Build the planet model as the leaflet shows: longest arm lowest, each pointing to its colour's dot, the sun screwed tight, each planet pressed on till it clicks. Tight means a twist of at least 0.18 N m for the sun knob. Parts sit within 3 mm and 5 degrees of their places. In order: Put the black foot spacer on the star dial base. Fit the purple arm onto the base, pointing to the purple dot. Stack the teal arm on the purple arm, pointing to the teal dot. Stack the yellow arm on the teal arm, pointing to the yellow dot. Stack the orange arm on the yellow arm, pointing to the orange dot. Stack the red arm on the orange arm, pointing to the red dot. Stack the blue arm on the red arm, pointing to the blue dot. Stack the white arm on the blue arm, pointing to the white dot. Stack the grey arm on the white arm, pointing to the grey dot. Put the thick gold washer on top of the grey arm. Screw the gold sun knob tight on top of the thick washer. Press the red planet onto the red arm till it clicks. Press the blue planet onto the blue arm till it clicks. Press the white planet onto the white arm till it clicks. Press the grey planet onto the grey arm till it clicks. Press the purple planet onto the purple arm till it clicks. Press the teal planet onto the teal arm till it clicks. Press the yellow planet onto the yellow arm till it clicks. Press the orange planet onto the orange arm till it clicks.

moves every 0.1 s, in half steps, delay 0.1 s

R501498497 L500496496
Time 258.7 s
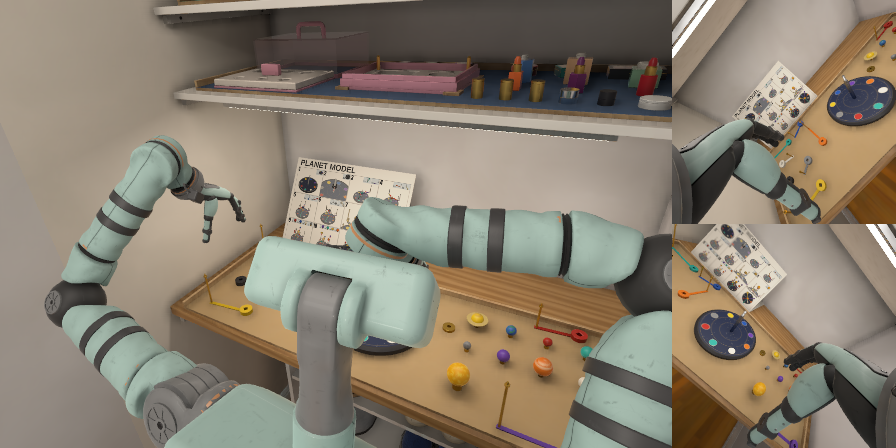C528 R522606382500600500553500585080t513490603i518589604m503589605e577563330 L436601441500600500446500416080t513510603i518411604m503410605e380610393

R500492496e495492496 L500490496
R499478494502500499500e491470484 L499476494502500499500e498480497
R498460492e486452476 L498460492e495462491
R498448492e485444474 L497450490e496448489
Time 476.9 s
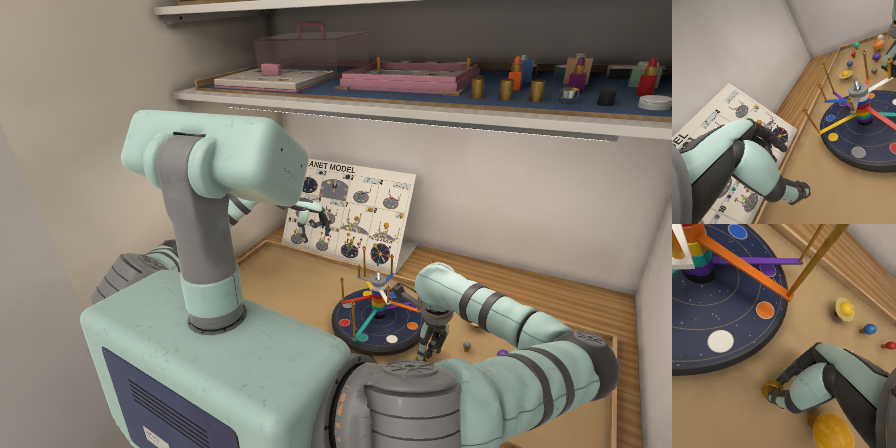C528 R539675417460585466565552555002t513529605i513549606m506538553e579617354 L479634486508599485411500454031t513491605i513431605m505464563e398627452

Rm500499504
Rm500499506
Rm500500504
Rm500501503
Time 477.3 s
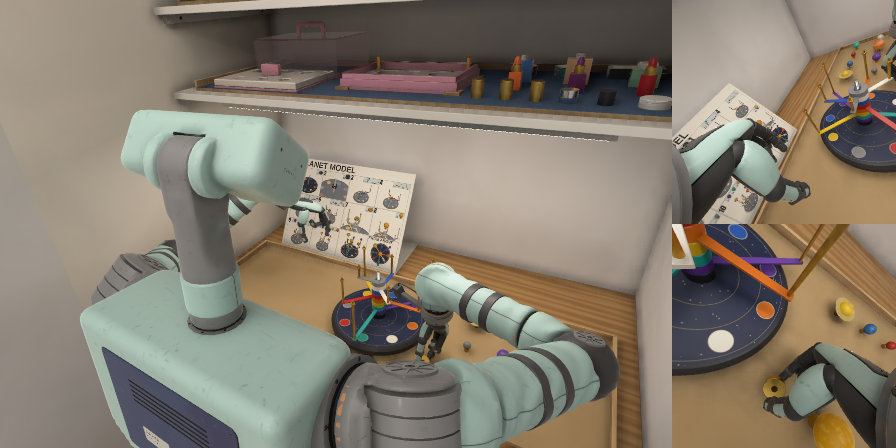C528 R539675417460585466565552555016t513519605i512560606m506537557e579617354 L479634486508599485411500454031t513491605i513431605m505464563e398627452

Rm500500502
hold
Rm499500502
hold
R501496497m500500502
R505496502
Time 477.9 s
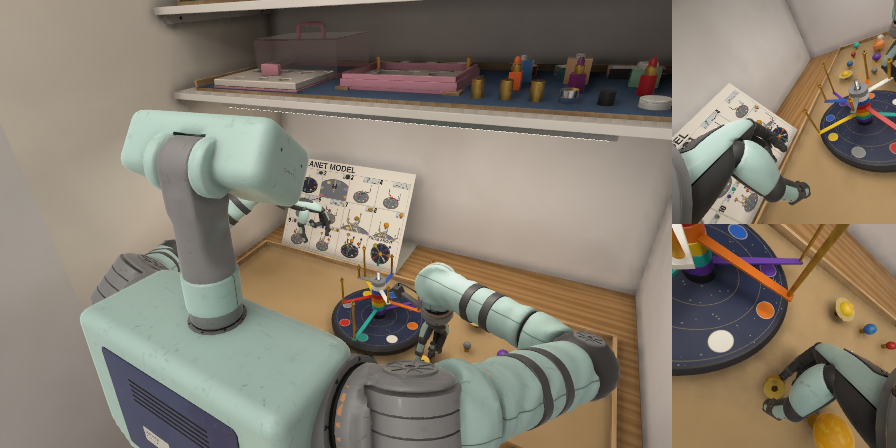C528 R539675417460585466565552555018t513518604i512561606m505537561e579617354 L479634486508599485411500454031t513491605i513431605m505464563e398627452

R511494508
R515486510506496494500
R515478510511492487500
R508476507515488482500
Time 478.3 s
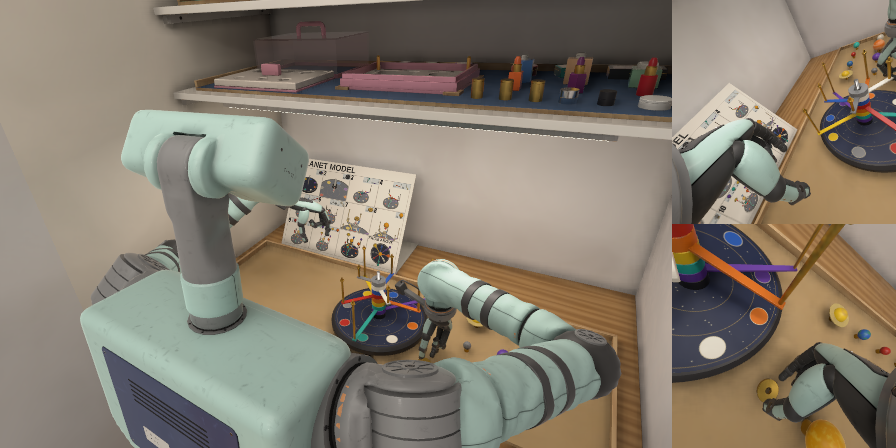C528 R542674419463587468566549558018t513518604i512561606m506537562e579617355 L479634486508599485411500454031t513491605i513431605m505464563e398627452

R501478502519486480500
R498482497520484482500
R496486493520482482500
R496488493520482482500
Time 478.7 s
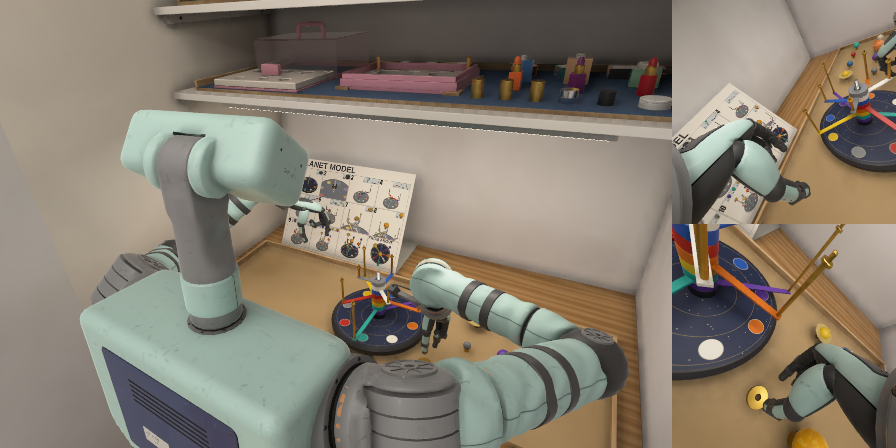C528 R543670420479595478564531571018t513518604i512561606m506537562e581615353 L479634486508599485411500454031t513491605i513431605m505464563e398627452

R494490494519482485500
R493492492520482487500
R492492491520480487500
R491494491516482488500
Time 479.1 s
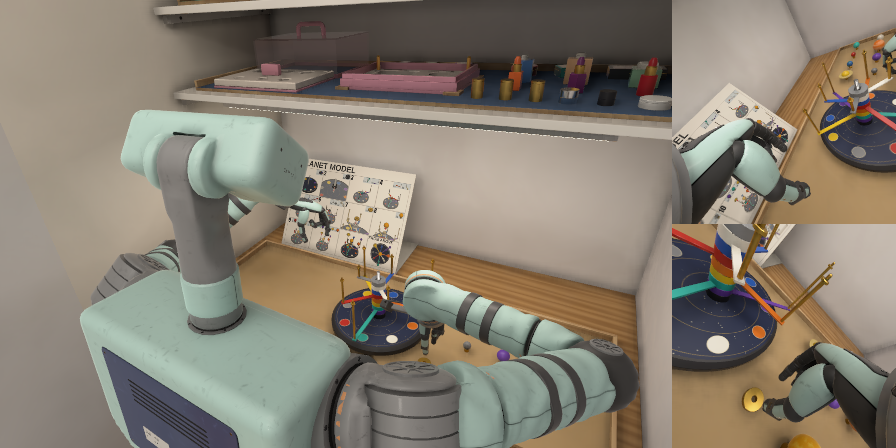C528 R542668419493599491555511583018t513518604i512561606m506537562e582616349 L479634486508599485411500454031t513491605i513431605m505464563e398627452

R491496491514484492500
R493498492510490494500
R496498493505494497500
hold
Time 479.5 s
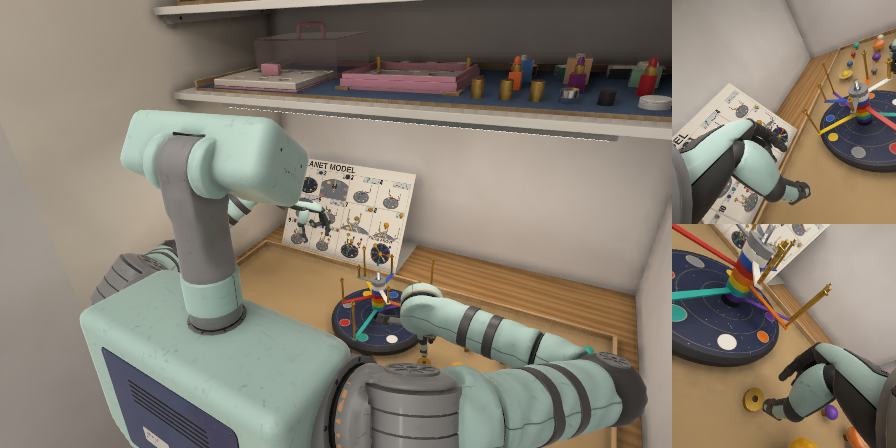C528 R540668418500600500547500588018t513518604i512561606m506537562e583618346 L479634486508599485411500454031t513491605i513431605m505464563e398627452

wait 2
Rt500497501i501504501m499500504
Rt500489502i500514501m499501517
Rt500479501i505523500m498524537
Rt500476498i504521498m499544538
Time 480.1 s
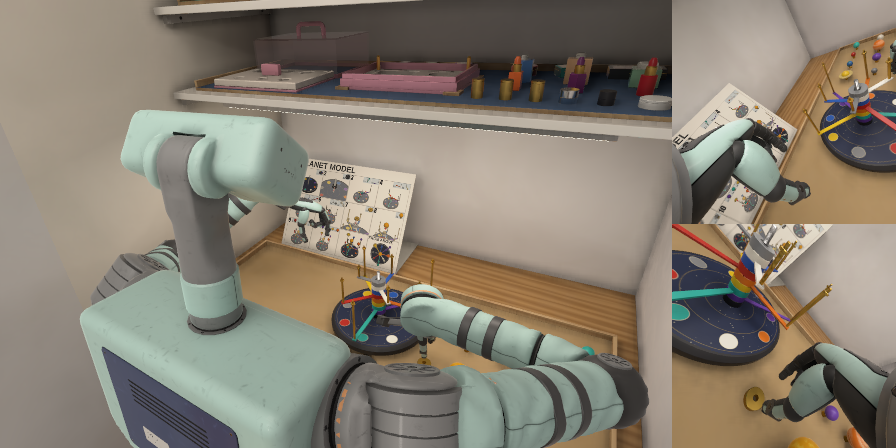C528 R540668418500600500546500589023t512515605i513565607m505536567e583619345 L479634486508599485411500454031t513491605i513431605m505464563e398627452

Rt500481497i505516497m499547526
Ri505508498m502534508
Rm502518500
hold
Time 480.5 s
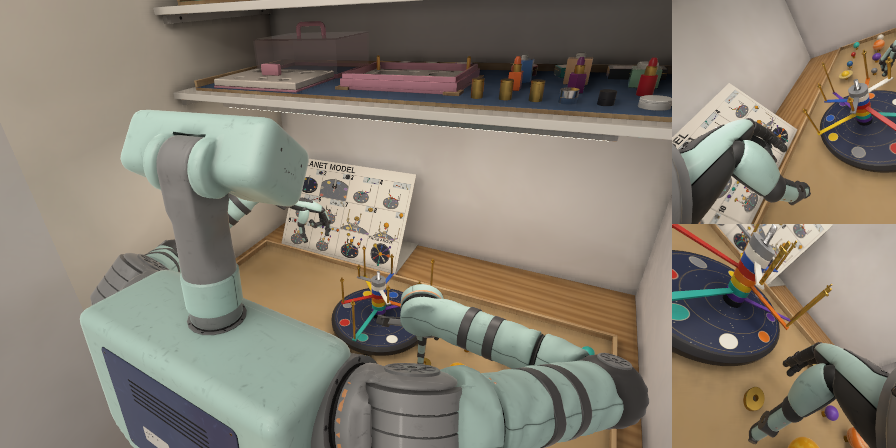C528 R540668418500600500546500589080t512491604i518587605m504582606e583619345 L479634486508599485411500454031t513491605i513431605m505464563e398627452

Rt500503501i500497501m501497500
R498500497502500499500t500509501i500491501m500489500
R495506496502502499500t500514501i500488501m500488500
R493512495502504499500t500513500i500489500m500488500
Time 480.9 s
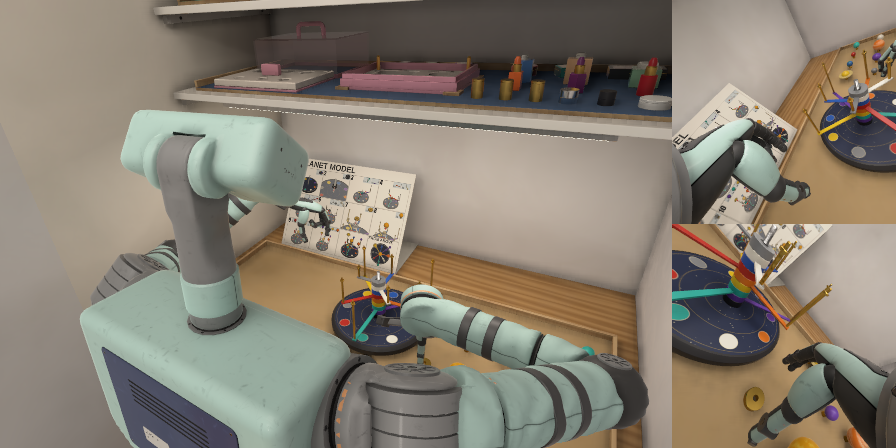C528 R540668418500600500546500589080t512492604i520586605m506584605e583619345 L479634486508599485411500454031t513491605i513431605m505464563e398627452

R493518495503504498500t500511500i500490500m500488500
R495524496503504498500t500510500i500489500m500493500
R498524497503504498500t500506500i500497500m500498500
R499520498t500502500m500498500
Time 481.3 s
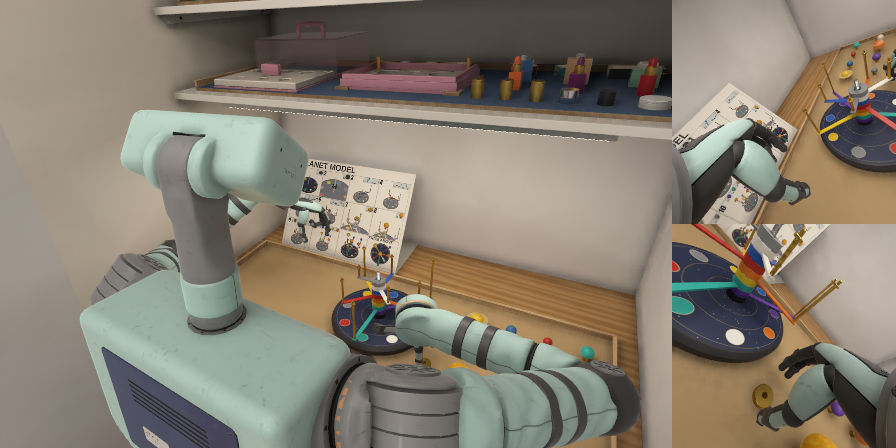C528 R539673418501600502549498587051t512507605i520571606m505570605e581623345 L479634486508599485411500454031t513491605i513431605m505464563e398627452

R501516497t500502500i500498500m500497500
R501510497500502500500t500504500m500497500
R499504498t500501500i500499500
Rt500501500i500500499m500499500
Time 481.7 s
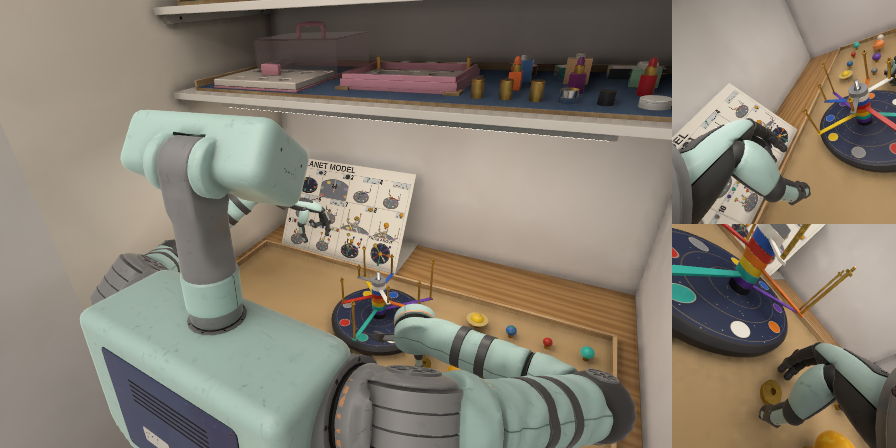C528 R539677418502600503550497586044t512511605i520569606m505568605e581626345 L479634486508599485411500454031t513491605i513431605m505464563e398627452

Ri500499500
Ri500498500
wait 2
R500498496499500503500
R500500496
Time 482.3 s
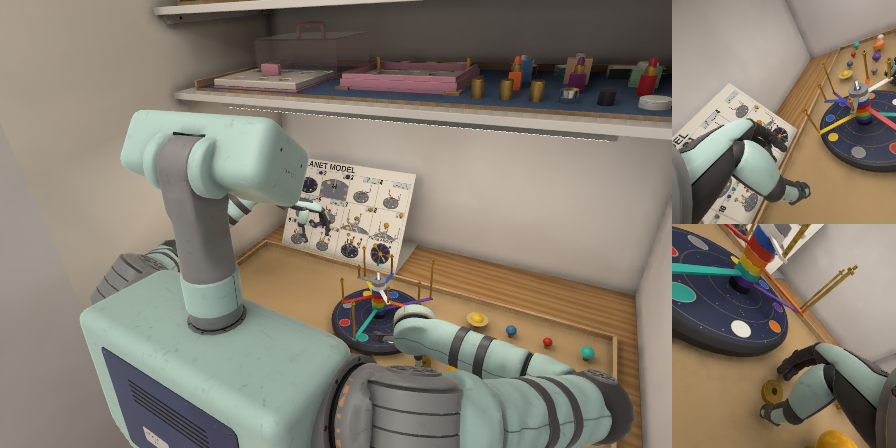C528 R539677418501600503551497586042t512512605i520567605m505567605e580626345 L479634486508599485411500454031t513491605i513431605m505464563e398627452

R500502496498500501500
R500504496497500502500
R500502496
hold
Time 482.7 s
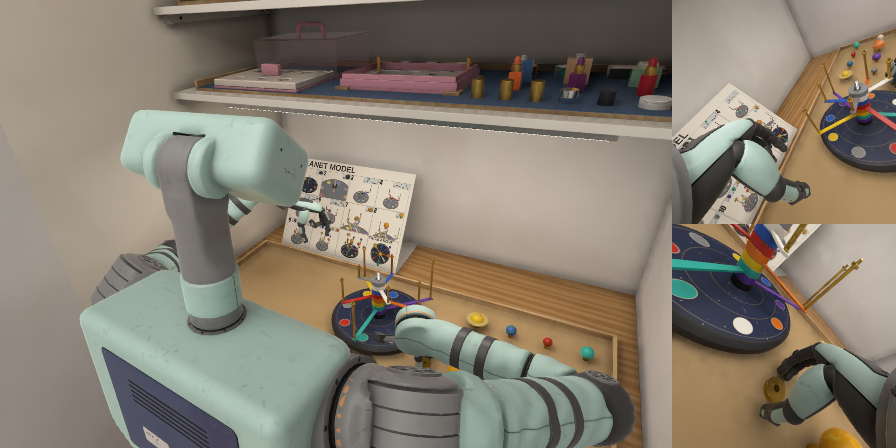C528 R539678417500600501551499586042t512512605i520567605m505567605e580626344 L479634486508599485411500454031t513491605i513431605m505464563e398627452

hold
Rt500502500i500497500m500497500
R500498500t500505500i500495500m500495500
Ri500495500
Rt500504500i500495500m500495500
Rt500504500i500494500m500495500
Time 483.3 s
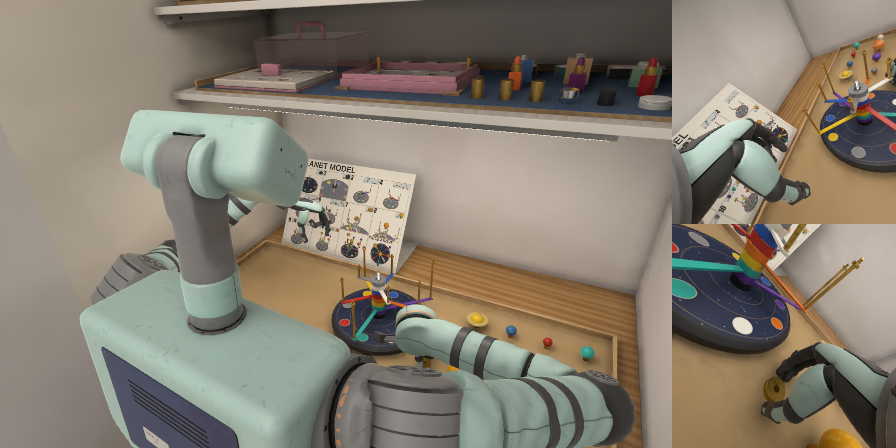C528 R539678417500600501551499586035t513515605i520563606m505564605e580626344 L479634486508599485411500454031t513491605i513431605m505464563e398627452

Rt500504500i500494500m500495500
Rt500504500i500494500m500495500
Rt500499500i500494500m500495500
Rt500499500i500499500m500495500
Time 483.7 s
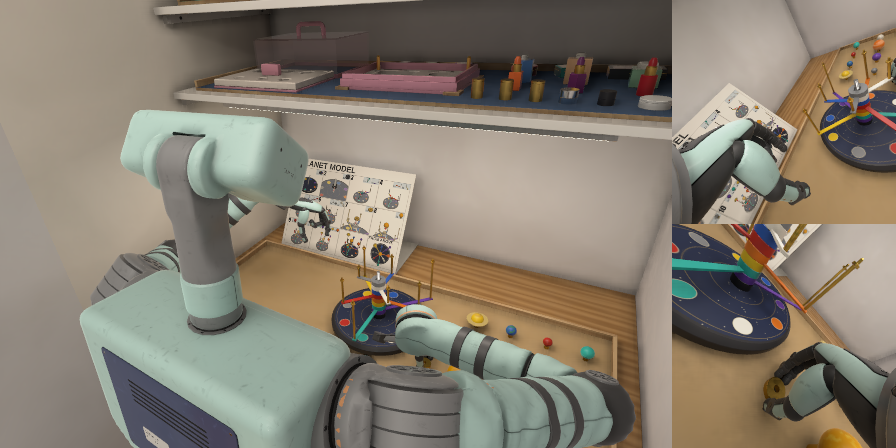C528 R539678417500600501551499586027t513519605i520558606m505558605e580626344 L479634486508599485411500454031t513491605i513431605m505464563e398627452

Rt500504499i500496499m500499499
Rt501511498i499495498m500498499
Rt501516496i499492498m500497498
Rt501516496m500495498
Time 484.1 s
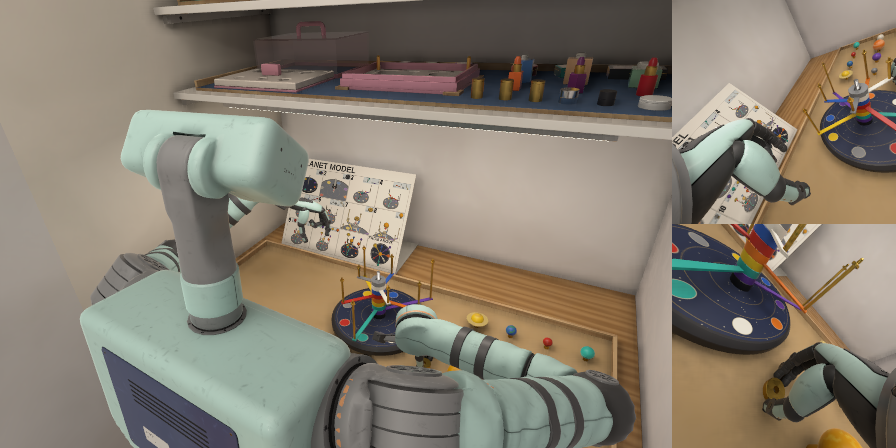C528 R539678417500600501551499586025t513518605i520557606m505557605e580626344 L479634486508599485411500454031t513491605i513431605m505464563e398627452

Ri499492498m500494498
hold
Rt502513497
hold
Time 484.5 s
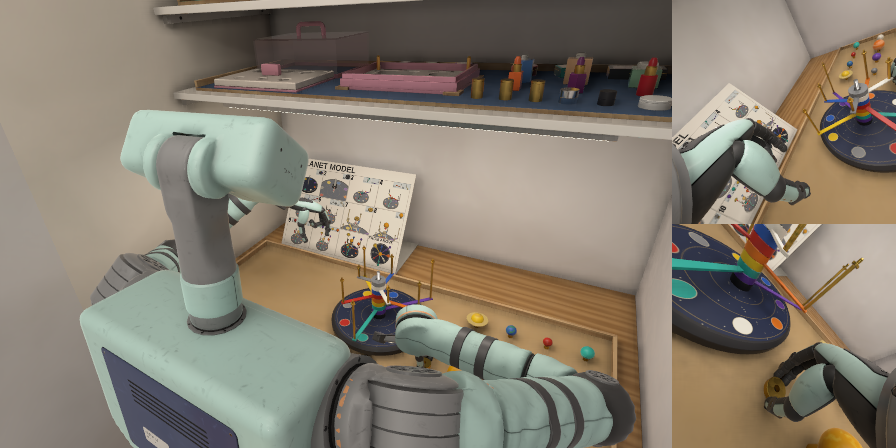C528 R539678417500600501551499586023t512520604i521557606m506557605e580626344 L479634486508599485411500454031t513491605i513431605m505464563e398627452

R501496497
R501494497
R499490498
R499488498
